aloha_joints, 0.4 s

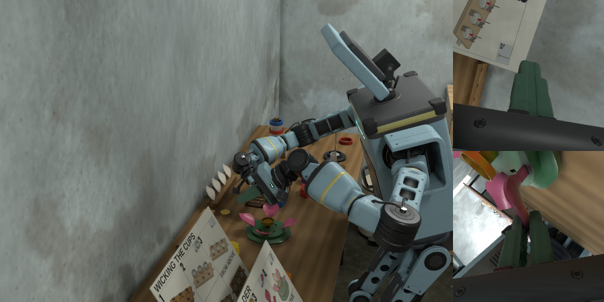R joints 71 32 -68 70 -60 91 21, 429 -118 76, -57 65 -50, -12 -66 -74, 6. L joints 92 75 -63 127 -128 64 -37, 531 333 341, 82 -8 -57, 57 -4 82, 0. Torso joints 471. Base. Camera 492 1704 1096, 5 -91 -40, -100 -5 -2
[1.602, 1.305, -1.093, 2.221, -2.232, 1.120, -0.650, 0.00, 1.246, 0.554, -1.185, 1.222, -1.039, 1.588, 0.358, 0.05, 0.471, 0.000, 0.000, 0.000]

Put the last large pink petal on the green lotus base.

[1.602, 1.304, -1.093, 2.220, -2.232, 1.120, -0.651, 0.00, 1.238, 0.540, -1.189, 1.191, -1.046, 1.587, 0.335, 0.00, 0.471, 0.000, 0.000, 0.000]
